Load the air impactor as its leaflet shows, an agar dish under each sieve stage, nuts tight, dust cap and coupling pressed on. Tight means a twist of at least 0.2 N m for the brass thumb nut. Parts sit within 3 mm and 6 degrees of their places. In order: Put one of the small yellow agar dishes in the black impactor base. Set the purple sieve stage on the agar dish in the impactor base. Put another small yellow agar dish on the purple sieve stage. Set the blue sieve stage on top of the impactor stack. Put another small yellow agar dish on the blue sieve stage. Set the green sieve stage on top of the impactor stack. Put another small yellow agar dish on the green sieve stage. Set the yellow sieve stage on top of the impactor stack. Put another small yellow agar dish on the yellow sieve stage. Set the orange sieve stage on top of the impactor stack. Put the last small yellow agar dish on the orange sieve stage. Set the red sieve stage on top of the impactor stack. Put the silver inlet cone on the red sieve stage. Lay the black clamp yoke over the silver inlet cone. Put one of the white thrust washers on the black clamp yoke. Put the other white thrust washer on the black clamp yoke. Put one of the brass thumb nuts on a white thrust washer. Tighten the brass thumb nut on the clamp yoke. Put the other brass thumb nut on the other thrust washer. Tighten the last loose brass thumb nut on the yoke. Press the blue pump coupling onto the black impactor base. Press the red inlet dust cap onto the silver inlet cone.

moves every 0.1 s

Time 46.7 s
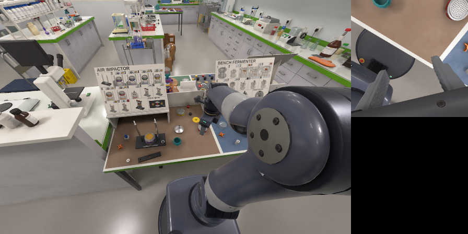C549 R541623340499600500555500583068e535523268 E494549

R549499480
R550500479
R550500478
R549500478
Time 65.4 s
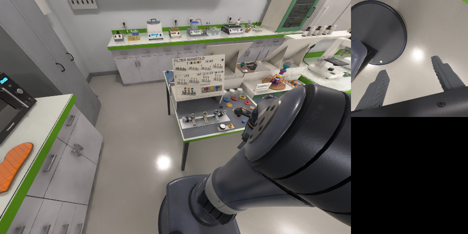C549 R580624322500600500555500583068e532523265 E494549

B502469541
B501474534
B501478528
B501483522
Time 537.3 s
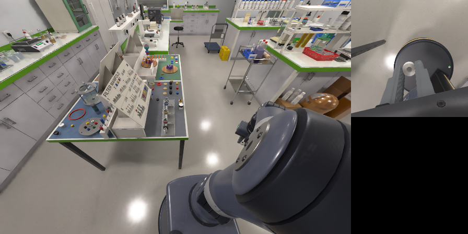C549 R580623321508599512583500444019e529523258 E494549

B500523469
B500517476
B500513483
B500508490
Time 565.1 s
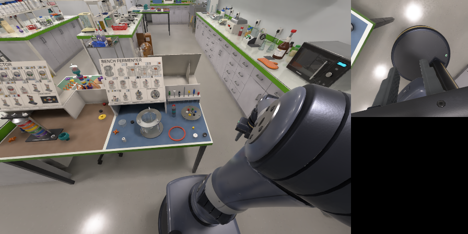C549 R579624322500600500583500445034e531523265 E494549

B494452500
B495457500
B495461500
B496465500
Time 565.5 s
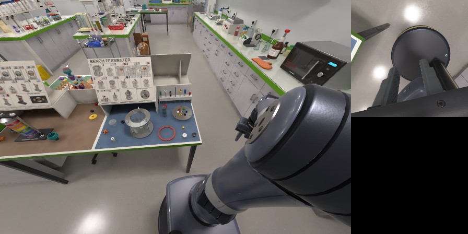C549 R579624322500600500583500445034e532523265 E494549

B496470500
B497476500
B498481500
B499486501
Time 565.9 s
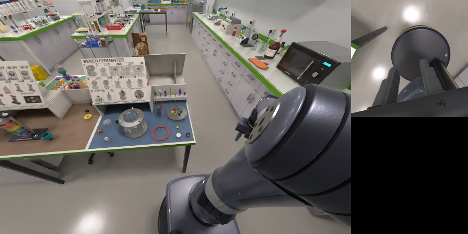C549 R579624322500600500583500445034e533523265 E494549

B499491501
hold
B500497503
B500493509
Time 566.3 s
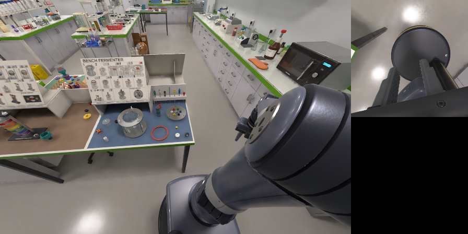C549 R580624322500600500583500445034e534523265 E494549

B500488516
B500483523
B500478530
B500472537
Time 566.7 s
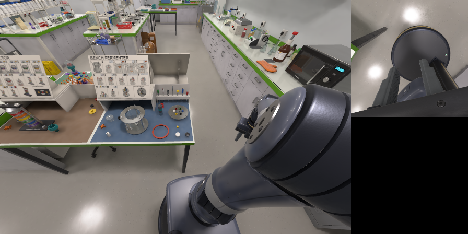C549 R580624322500600500583500445034e533523265 E494549

B500468543
B501464548
B501460553
B501455559
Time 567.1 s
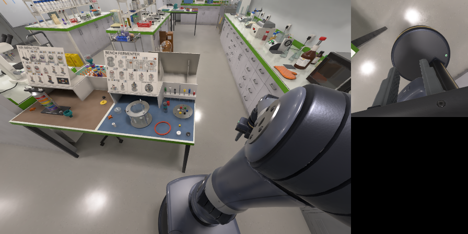C549 R580624322500600500583500445034e532523265 E494549

B502452564
B502450568
B502446573
B502443575
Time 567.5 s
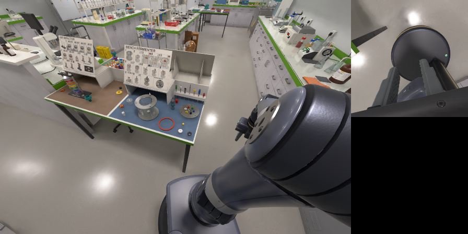C549 R580624323500600500583500445034e531523265 E494549

B503441578
B503439581
B504438584
B504437585
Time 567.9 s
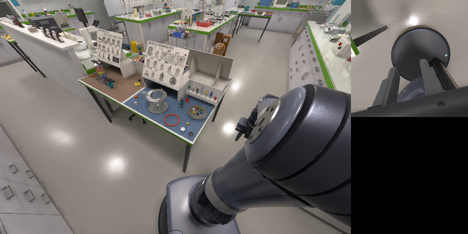C549 R579624323500600500583500445034e531523265 E494549

B503437584
B503437584
B503438583
B503438582
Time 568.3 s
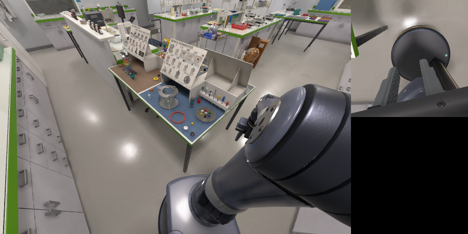C549 R579624323500600500583500445034e531523265 E494549

B503438582
B503440580
B503443576
B503445573
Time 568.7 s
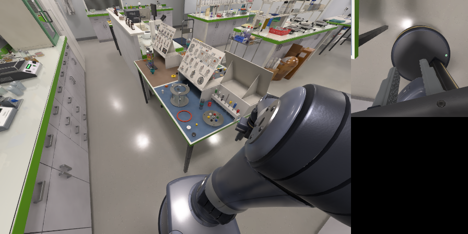C549 R579624323500600500583500445034e531523265 E494549

B502448570
B502451566
B502454562
B501458557
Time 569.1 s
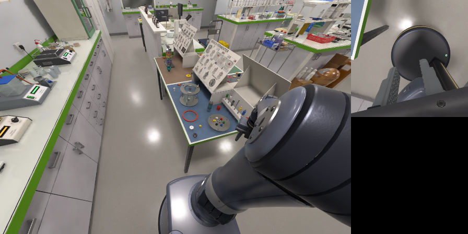C549 R579624322500600500583500445034e531523265 E494549

B501462550
B501466545
B500471539
B500476532
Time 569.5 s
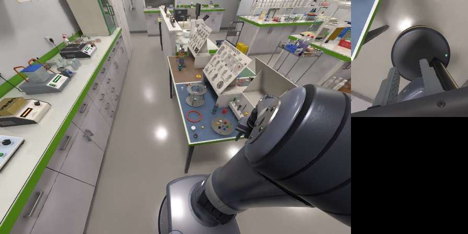C549 R579624322500600500583500445034e532523265 E494549

B500480526
B500486520
B500491513
hold
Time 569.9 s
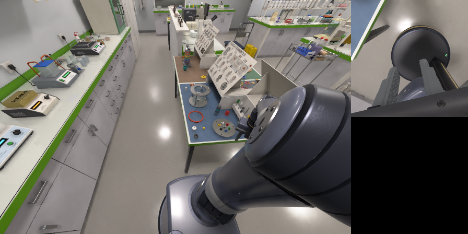C549 R579624322500600500583500445034e533523265 E494549

B500497501
B500495500
B500490500
B500485500
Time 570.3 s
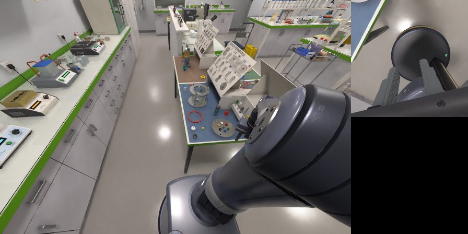C549 R580624322500600500583500445034e533523265 E494549

B500480500
B500475500
B500471500
B500467500
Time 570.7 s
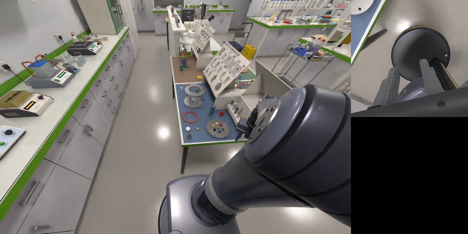C549 R580624322500600500583500445034e532523265 E494549

B500463500
B500459501
B500455501
B500451500
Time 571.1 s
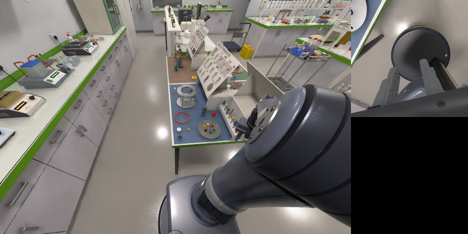C549 R580624322500600500583500445034e531523265 E494549

B500447500
B500444501
B500441501
B500439500
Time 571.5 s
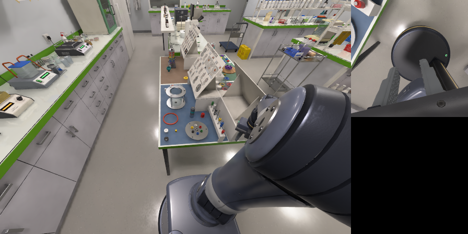C549 R580624322500600500583500445034e531523265 E494549

B500436500
B500434501
B500431501
B500429501
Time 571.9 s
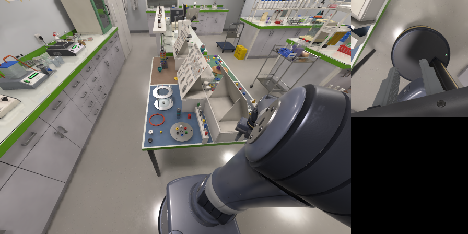C549 R579624322500600500583500445034e530523265 E494549

B500428500
B500426500
B500425501
B500425501
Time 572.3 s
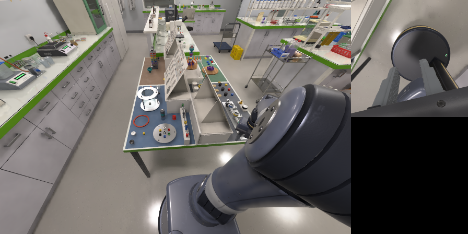C549 R579624322500600500583500445034e530523265 E494549

B500425501
B500425501
B500425501
B500426500
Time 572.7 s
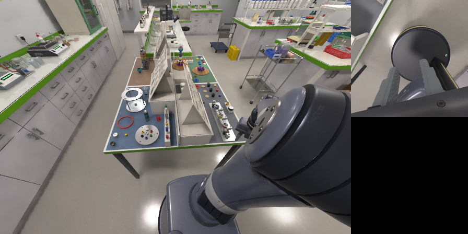C549 R580624322500600500583500445034e530523265 E494549

B500426500
B500428501
B500430501
B500431500
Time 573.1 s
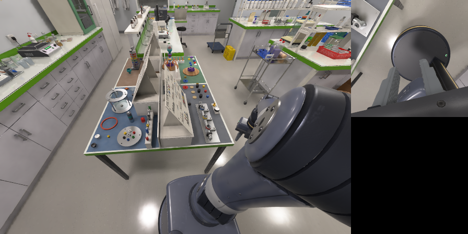C549 R579624322500600500583500445034e534523265 E494549

B500433500
B500435501
B500439501
B500441501
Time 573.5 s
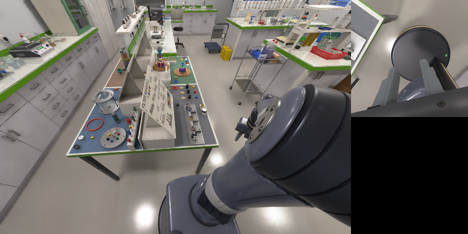C549 R580624322500600500583500445034e531523265 E494549

B500443500
B500447500
B500451501
B500454501
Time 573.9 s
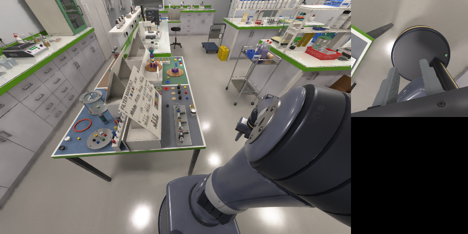C549 R579624322500600500583500445034e531523265 E494549

B500458500
B500462500
B500466500
B500470500
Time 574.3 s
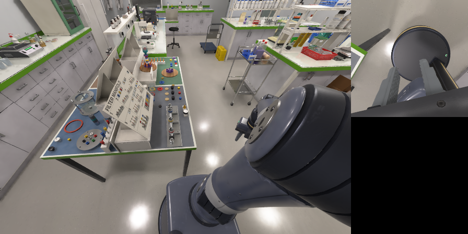C549 R579624322500600500583500445034e532523265 E494549

B500475500
B500480501
B500484501
B500488500
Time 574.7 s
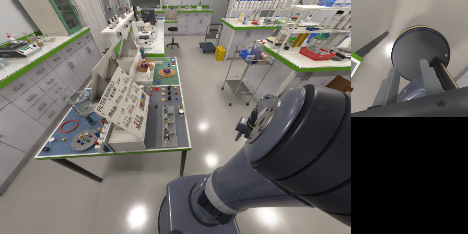C549 R579624322500600500583500445034e533523265 E494549

B500493500
hold
B500497504
B500492510
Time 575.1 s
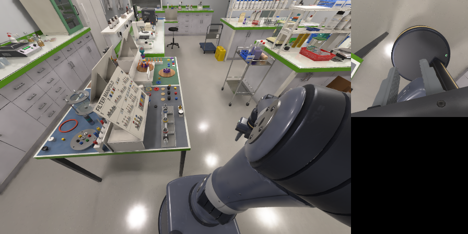C549 R580624322500600500583500445034e534523265 E494549

B501487518
B501482525
B501477531
B501473536
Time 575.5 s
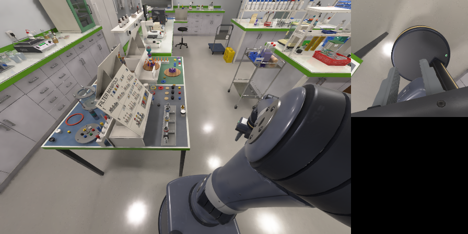C549 R580624322500600500583500445034e533523265 E494549

B502468543
B503464549
B503460555
B503456559
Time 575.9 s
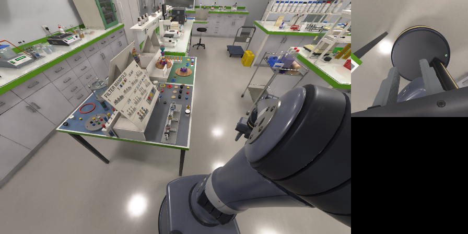C549 R579624322500600500583500445034e532523265 E494549

B504452564
B505449569
B505447573
B505444575
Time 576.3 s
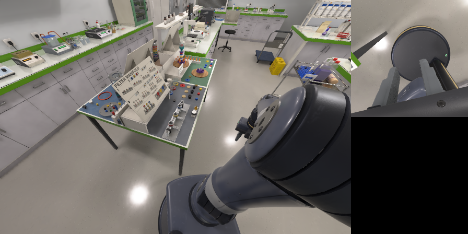C549 R579624322500600500583500445034e531523265 E494549

B505442577
B506440581
B506440582
B506439584
